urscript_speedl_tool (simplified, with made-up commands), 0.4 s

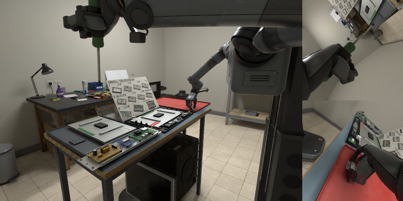R 326 362 1278, 1 100 -3, -72 -1 -69, 15, tips 17 24 108, 26 66 109, 6 44 65, -13 42 58. L -192 -84 397, -99 12 -12, 10 -13 -99, 0, tips 23 -35 94, 25 -44 66, 6 -38 66, -13 -38 60. Base. Camera 370, 0 22 98, 100 1 0

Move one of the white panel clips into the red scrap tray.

right: speedl(in_tool([0.000, 0.000, 0.000, 0.00, 0.00, 0.00]), a=5)
right: rq_move(203)
right: set_thumb([0.000, 0.000, 0.000])
right: set_index([0.000, 0.005, 0.000])
right: set_middle([0.000, -0.001, 0.017])
right: set_ring([0.000, -0.004, 0.016])
left: speedl(in_tool([0.000, 0.000, 0.000, 0.00, 0.00, 0.00]), a=5)
left: rq_move(255)
left: set_thumb([0.000, 0.000, 0.000])
left: set_index([0.000, 0.000, 0.000])
left: set_middle([0.000, 0.000, 0.000])
left: set_ring([0.000, 0.000, 0.000])
set_base([0.000, 0.000, 0.000])
